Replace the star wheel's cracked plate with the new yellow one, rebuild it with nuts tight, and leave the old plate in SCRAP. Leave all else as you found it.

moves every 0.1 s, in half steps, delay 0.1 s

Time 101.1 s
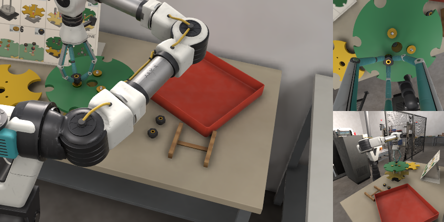C543 R441737533499600499558500419026t500481698i516510698m483510698e522675499

R497494498500338500500m523489491e503518502
R497494498502338501500
R497494498501338503500
R497494498499338502500
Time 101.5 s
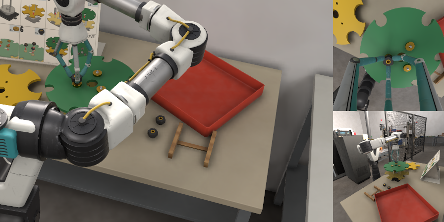C543 R441737533500600499599500484026t500481698i516510698m483510698e522678500

R498494499500338500500e502512501
R497494498502338501500
R499494497502338501500
R499494497500340500500
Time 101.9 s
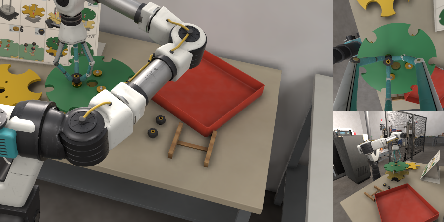C543 R441737533500600499566500575026t500481698i516510698m483510698e521681500

R499494497500340500500
R498494499500338500500
R499494497500338500500e503512499
R499492497500338500500
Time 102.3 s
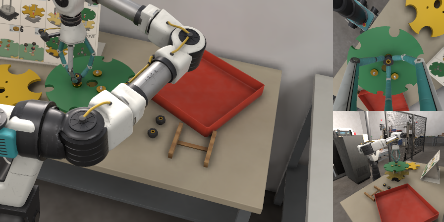C543 R441737533500600500494500600026t500480698i517509698m484510698e521683501

R499492497500362500500
R498494499500408500500
hold
R498494499500482500500
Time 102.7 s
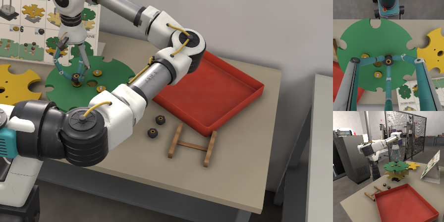C543 R441737533500600500426500567026t500481698i517509698m484510698e521685501

hold
hold
hold
R498482496
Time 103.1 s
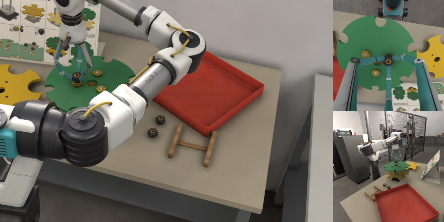C543 R441736533500600500421500561026t500481698i517509698m484510698e521685501

R500466496500502500500
R520456486500510500500
R547460472500520500500e547466456
R588468455500530500500e578464423
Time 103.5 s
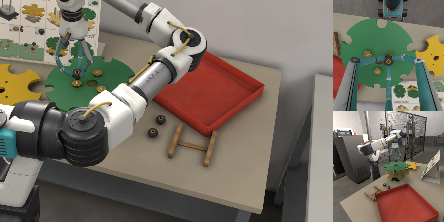C543 R443732532500600500422500563026t500481698i517509698m484510698e521683501

R620476436500538500500e604476392
R642488426500544500500i478489491e616498369
R652496421500546500500
R653510419498546499500
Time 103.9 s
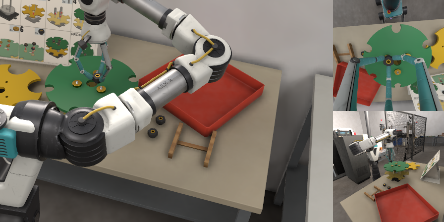C543 R462729523500600501437499578026t500481698i517509698m484510698e536679486

R651524420498546499500
R640550425499546497500
R627576432499546497500
R605608442499546497500
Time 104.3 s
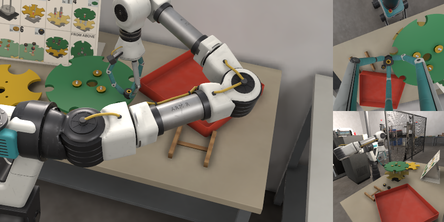C543 R487734510500600501459499591026t500481698i517509698m484510698e552684460

R586632454498546499500
R563650465498546499500
R543660475498544499500i478490491m521487491
R526658483501540498500
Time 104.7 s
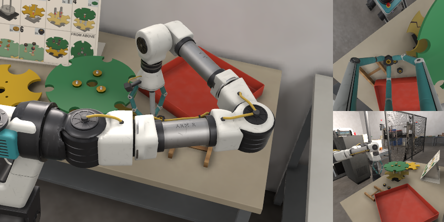C543 R501756503500600500484500599026t500481698i517509698m484510698e558691439

R514648488501532498500
R507614492501520498500
R500578496
R498544499
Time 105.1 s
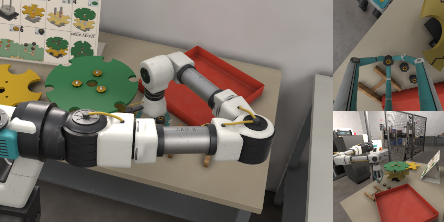C543 R504778502501600499501501600026t500481698i516509698m484510698e559696434

R497522498502502501500t500511497i484492494m517491494
Rt500504499i494497498m506497498
R498502496502502501500t500499500i501500500m499500500
Rt500499500i501501500m499500500
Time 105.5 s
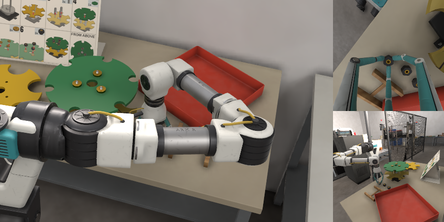C543 R504783502500600500502500600027t500480698i517510698m483510698e559697434

R498498499t500498500i501501500m499500500
Rt500498500i501501500m498501500
Rt500496500i503502500m497502500
Rt500498500
Rt500497500i503502500m497502500
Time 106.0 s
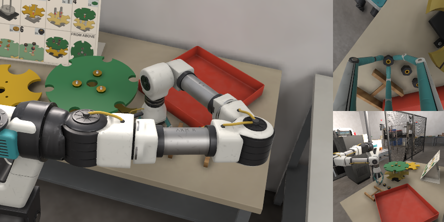C543 R504783502500600500503500600034t500476698i520511698m480512699e559697433

R497488498t500497501i503502501m497501501
R497470498
R497438498500510500500i502501501
R496400500500528500500m499501500
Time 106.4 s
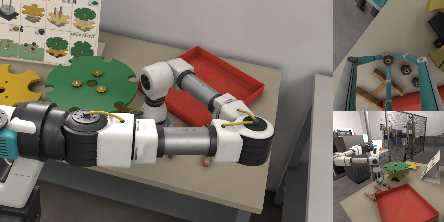C543 R504782502500600500503500600042t500473699i523514699m476514699e559697433

R493368503500556500500e499474502
R485346505498584499500t500499500e500468516
R475336511498604499500e496466537
R464334518498616499500e493466559
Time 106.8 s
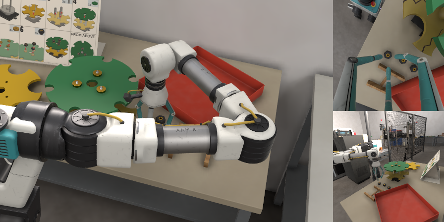C543 R503763502500600500528500596044t500472699i524514699m475514699e559694434

R447342526498620499500t500494500i505503500m495503500e484460586
R425358539500622500500t500489500i510506500m490505500e476458607
R399386552500624500500t500485500i514508500m486507500e460450630
R378422564500624500500t500484500i515509500m485508500
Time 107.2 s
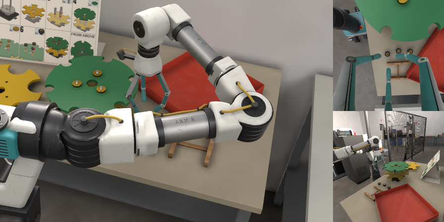C543 R496738506500600500581500559056t500465699i529517699m471517700e557687447

R361454573498624499500t500483500i515509500m485509500
R352478577500624500500t500483500i515509500m485509500
R348492579500624500500t500483500i515508500m485509500e411466638
R348498579502624501500t500484500i515508500m485509500e404466625
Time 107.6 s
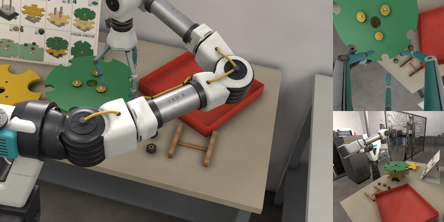C543 R475728518500600499600500495100t500443699i548528700m451528700e546680472

R348506579502624501500t500485500i514508500m486508500e396466615
R349512580502624501500
R358524574502618501500
R375540565503610499500
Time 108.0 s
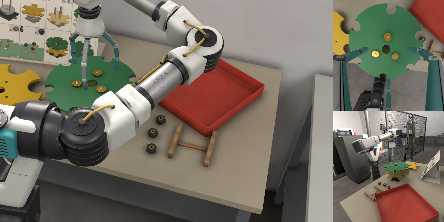C543 R451729531500600499574499432141t500423699i566538700m433538700e528674493

R406556548503588499500
R443570529502556501500
R471570513502530501500
R489560503
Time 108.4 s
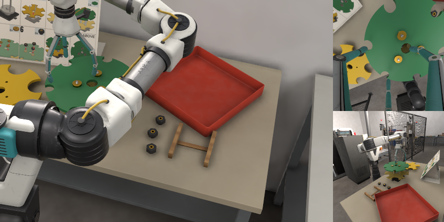C543 R434737540500600499530499405143t500422699i567539700m433539700e514675504

R497540498502504501500t500506500i496498500m504498500
R497522498t500511500i491495500m509495500
R498508496502498501500t500512500i490494500m510495500
Rt500512500i490494500m510495500
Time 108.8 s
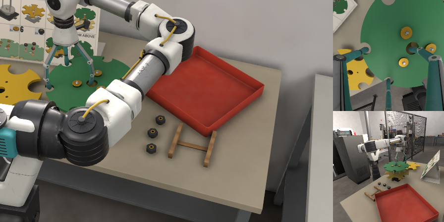C543 R433745541499600500525500403132t500429699i563537700m437536700e514679505

R498498499500500500500t500511500i490494500m510494500
Rt500508500m508495500
Rt500526499i468481498m531482498
R497498498t500544495i446468490m553469490
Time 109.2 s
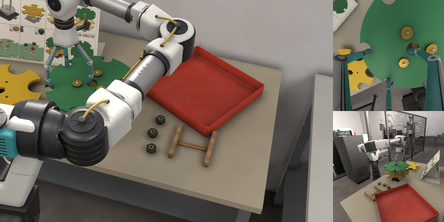C543 R433746541499600500525500403116t500437699i557533699m444533700e514679505

Rt500550492i438463485m560465485
Rm560465485
Rt500548492
R498496496499500497500m559464485
R498490496500500496500
R498476496
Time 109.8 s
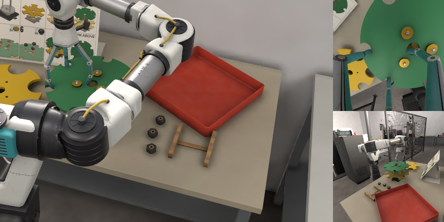C543 R433746541499600499526499403113t500440699i556533699m446533700e514679505

R499458497
R500432496
R508414491
R533412476499500495500
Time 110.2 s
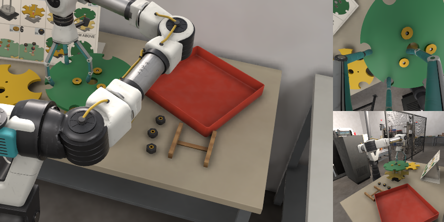C543 R433740541499600500526500403113t500440699i555534700m446533700e514675504

R564426459
R599448440e582484433
R625472428t500546493i440462485e604502408
R640492418e618516389
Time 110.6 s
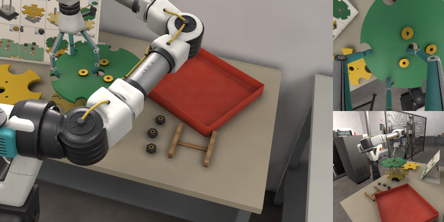C543 R442730536500600500526500403113t500440698i555534700m446533700e521672499

R642506415e613524377
R643516413
R642520415
R642522415
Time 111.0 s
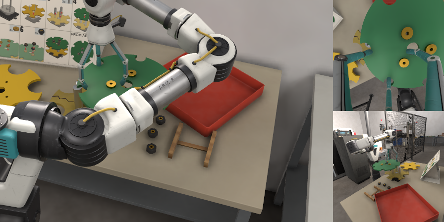C543 R465731523500600500526501403113t500440699i555534700m446533700e540675479

R640526414i441462485m559465485e579538337
R640530414
R639532416
R639536416
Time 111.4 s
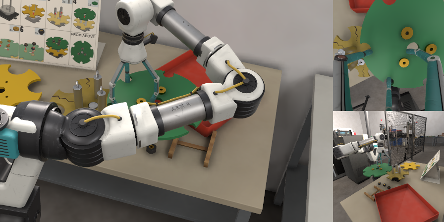C543 R489736510500600500526501403113t500440699i556534700m446533700e554682453

R639536416
R639536416
R639536416
R639538416
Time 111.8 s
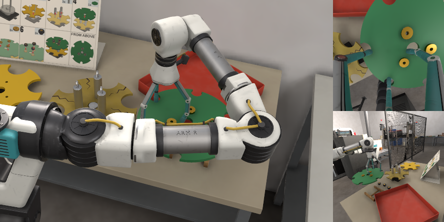C543 R515744495499600500526500403113t500440699i556533700m446533700e559691417

R639542416i441463486m559465486e476530350
R638548417e468532362
R634554420
R631564422
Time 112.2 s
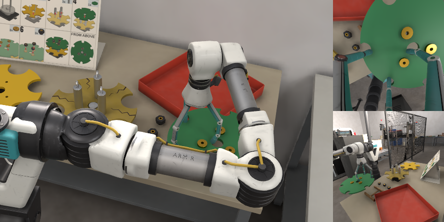C543 R535751484500600500526500403113t500440699i556534700m446533700e556694399

R621576426
R601590437e470510433
R575600452e478510454
R545604471e488510477
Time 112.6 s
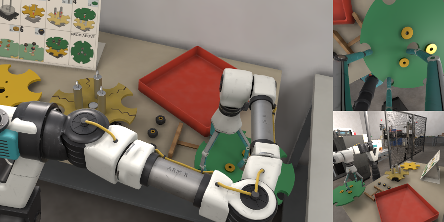C543 R555763472499600500526500403113t500440699i556534700m447533700e550697383

R521600485
R504580493
R499558497
R497532498499500497500
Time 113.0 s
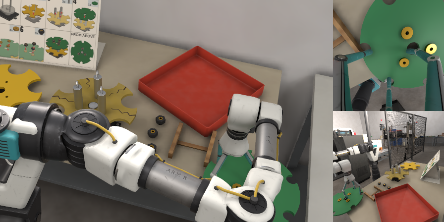C543 R561782468500600499526499403113t500440699i556534700m447533700e549697381

R497518498502500501500t500535497i454472493m545473493
Rt500512500i484490500m516491500
Rt500499500i501500500m499500500
Rt500499500i501500500m499500500
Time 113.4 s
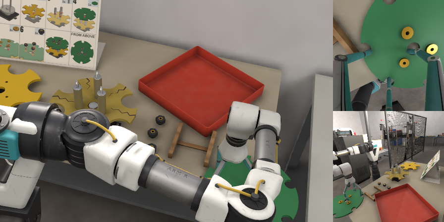C543 R561786468499600500526500403114t500439699i557534699m446534700e549697381

Rt500498500i501500500m499500500
Rt500498500i501500500m499500500
Rt500493500i504502500m495502500
Rt500487500i511505500m489505500
Rt500490501i512506500m491503500
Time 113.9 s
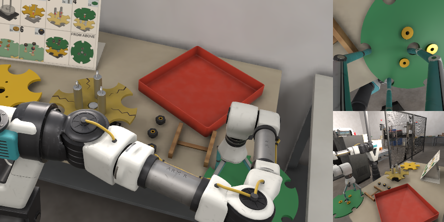C543 R561786468500600500526500403122t500435699i559536699m443536700e549697381

Ri510505500m496500500
Ri506502500m501498500
R498488499t500501500i503500500
R498470499i500499500
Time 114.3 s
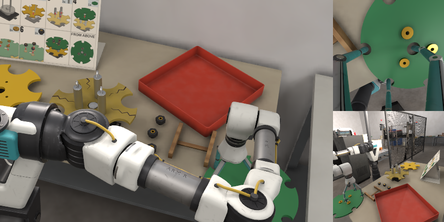C543 R561786468500600500526500403144t500425700i572542699m435538700e549697381

R495442501t500505500i495498500m504498500e498504496
R485414505500498500500t500510500i490495500m508495500e500500500
R463396520500494500500t500512500i489494500m510494500
R431390538500490500500t500512500i489494500m510494500e515496530
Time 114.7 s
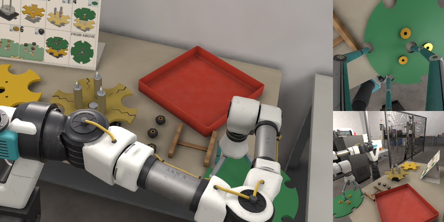C543 R561779469499600500526500403133t500431700i568539699m439535700e549698380

R401396557500484500500t500512500i489494500m510494500e525494555
R380406568498482499500t500512500i489494500m510494500e533494581
R369416575498480499500t500512500i489494500m510494500
R361424576500480500500t500512500i489494500m510494500
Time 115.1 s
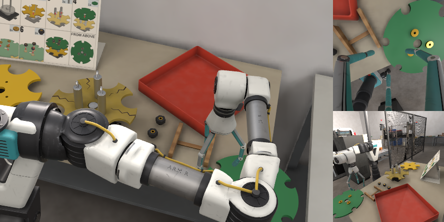C543 R548762477500600500533500405100t500447700i553531699m453527700e552696388

R358430578499480502500t500512500i489494500m510494500
R357434580499480502500t500512500i490494500m511494500
R357438580499478502500t500512500i490494500m511494500
R355440579500478500500t500505500i490494500m510495500
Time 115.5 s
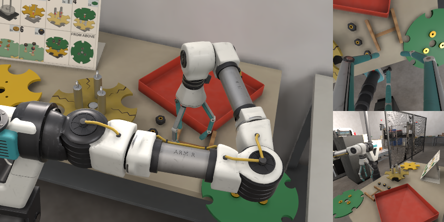C543 R526751490500600500543500410069t500463700i540523699m466520700e558693409

R355442579500480500500t500504500i490494500m505497500
R354444580502480501500i499499500e483456669
R353446582501480503500t500509498i494496498m508495497e469452668
R352450579501480503500t500501500i498499500m501499500e454450666
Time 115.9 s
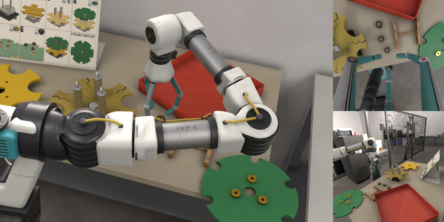C543 R503742503500600500553499415049t500471700i529517699m474515700e558687437

R351456581500480500500i497498500e440454662
R351462581500480500500t500497501i501500501m498501501
R359478576502480501500t500499500i498499500m499501500
R373498568502480501500
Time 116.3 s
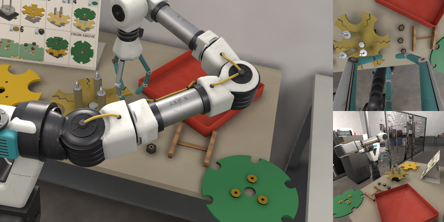C543 R477734518500600499564499423045t500472700i527515699m476513699e545677472

R404528552502484501500i498499500
R439560531
R468584514e490532520
R489598503
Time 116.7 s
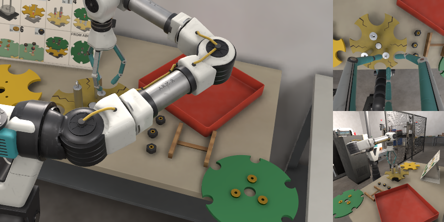C543 R462738526500600499570499428044t500472699i525514699m476514699e538677483

R496592500t500505500i496498500m505497500
R497572498t500511500i491495500m509495500
R497546498t500511500i490495500m510494500
R498524496502498501500t500502499i497498499m503498499
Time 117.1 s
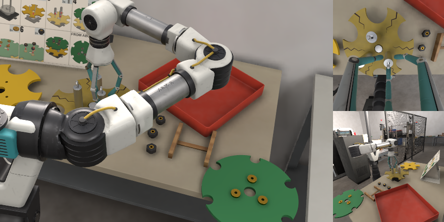C543 R461752527500600499570499429034t500478699i521512699m480512699e538683484

Rt500506498i493496498m508495497
Rt500511496i487492495m514492494
Rt500512497i485492495m516492495
hold
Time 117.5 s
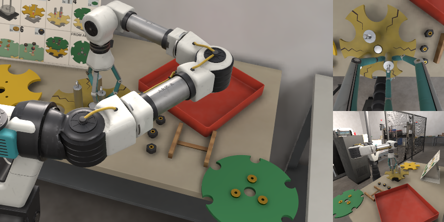C543 R461756527499600500571500429023t500483698i515509698m484508698e539685484

R498498499t500508498i489493497m512494497
Rt500510497i487492496m514493496
R498496499t500512496i484491494m517492494
R498480499t500513496i484490494
R498458499t500510497i486492495m515493495
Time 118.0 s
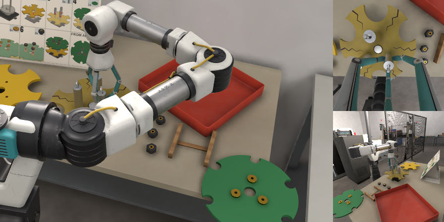C543 R461755527499600500571500429022t500483698i515509698m485508699e539685484

R498422499t500509498i488493496m513494496
R498394499t500510497i486492495m515493495
R498376499t500512496i485491494m517492494e493444496
R498368499t500511496i487492495m515493494
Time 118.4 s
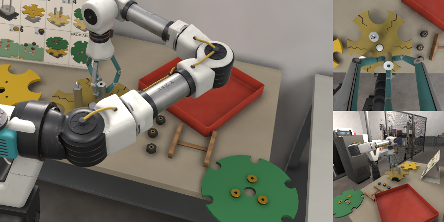C543 R461744527499600500571501429022t500483699i515509699m485508699e538681484

R499372502t500512496i484491494m517492494
R499382509498498499500t500510497i486492495m515493495
R502410539498492499500t500507498i488493496m511494496
R508440572500486500500t500508497i486492495m513493495
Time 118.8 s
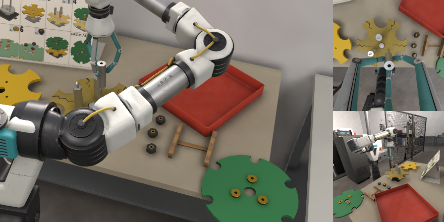C543 R461724528499600500571500430022t500484698i516509699m486509699e536672484

R515478611500484500500t500510497i484491494m515492494
R520512638501482498500t500512496i482490493m517491493e459504545
R524538654501482498500
R525554657501482498500
